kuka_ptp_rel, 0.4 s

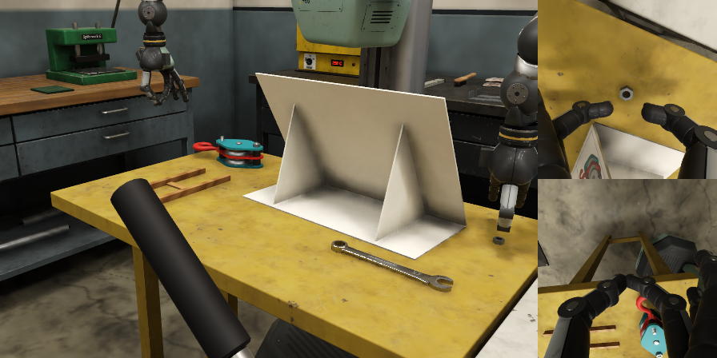R joints 104 56 -115 115 -75 2 -51, 461 -297 1004, 0 0 -100, -94 -33 1, 0, tips 0 -8 144, 23 78 145, 0 3 146, -23 77 145. L joints 90 130 -118 115 -65 -11 -70, 109 584 898, -1 -1 -100, 79 61 -2, 28, tips 0 24 129, 23 -98 133, 0 -22 131, -23 -103 129. Torso joints 833. Base. Camera 864 1139 1263, -44 -84 -32, -89 46 0

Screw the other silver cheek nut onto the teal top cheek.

R: PTP_REL {A1 0.63, A2 0.14, A3 0.27, A4 0.29, A5 -0.60, A6 0.55, A7 0.16}
R: GRIP(0.2)
L: PTP_REL {A1 0.32, A2 -1.25, A3 -2.63, A4 -0.53, A5 1.79, A6 -1.14, A7 0.44}
L: GRIP(27.9)
SET_torso({t1 -5.5})
